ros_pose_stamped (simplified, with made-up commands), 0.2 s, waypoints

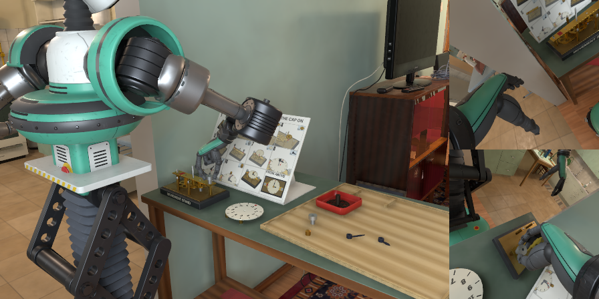R 405 23 919, 1 -1 -100, -45 89 -1, 17, tips 13 32 124, 24 64 125, 6 64 125, -10 40 59, -21 39 53. L 229 382 941, 0 1 -100, -100 0 0, 96, tips 15 12 123, 21 -106 124, 4 -106 125, -13 -107 122, -28 -104 102. Base. Camera -470 -890 1390, 69 66 -29, 68 -73 -5
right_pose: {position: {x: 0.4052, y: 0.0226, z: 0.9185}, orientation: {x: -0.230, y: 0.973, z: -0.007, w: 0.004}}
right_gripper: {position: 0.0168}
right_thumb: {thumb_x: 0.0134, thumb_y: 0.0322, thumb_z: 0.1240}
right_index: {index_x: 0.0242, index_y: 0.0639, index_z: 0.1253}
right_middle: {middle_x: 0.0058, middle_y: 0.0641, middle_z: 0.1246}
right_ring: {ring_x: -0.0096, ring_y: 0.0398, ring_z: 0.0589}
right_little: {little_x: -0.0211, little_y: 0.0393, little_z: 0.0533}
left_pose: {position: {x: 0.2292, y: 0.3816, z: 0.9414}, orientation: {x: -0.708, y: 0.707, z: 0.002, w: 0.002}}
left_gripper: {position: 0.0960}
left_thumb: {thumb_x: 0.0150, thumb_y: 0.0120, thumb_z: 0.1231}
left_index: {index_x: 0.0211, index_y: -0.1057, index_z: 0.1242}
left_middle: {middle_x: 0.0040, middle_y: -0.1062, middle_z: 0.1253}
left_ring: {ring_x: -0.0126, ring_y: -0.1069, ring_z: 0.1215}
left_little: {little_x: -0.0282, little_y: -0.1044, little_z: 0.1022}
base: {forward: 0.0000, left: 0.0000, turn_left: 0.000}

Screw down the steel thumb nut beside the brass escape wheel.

right_pose: {position: {x: 0.4045, y: 0.0227, z: 0.9183}, orientation: {x: -0.187, y: 0.982, z: -0.007, w: 0.004}}
right_gripper: {position: 0.0018}
right_thumb: {thumb_x: 0.0172, thumb_y: 0.0435, thumb_z: 0.1209}
right_index: {index_x: 0.0229, index_y: 0.0570, index_z: 0.1234}
right_middle: {middle_x: 0.0058, middle_y: 0.0607, middle_z: 0.1235}
right_ring: {ring_x: -0.0096, ring_y: 0.0408, ring_z: 0.0573}
right_little: {little_x: -0.0211, little_y: 0.0402, little_z: 0.0521}
left_pose: {position: {x: 0.2288, y: 0.3815, z: 0.9415}, orientation: {x: -0.708, y: 0.706, z: 0.002, w: 0.002}}
base: {forward: 0.0000, left: -0.0001, turn_left: 0.000}
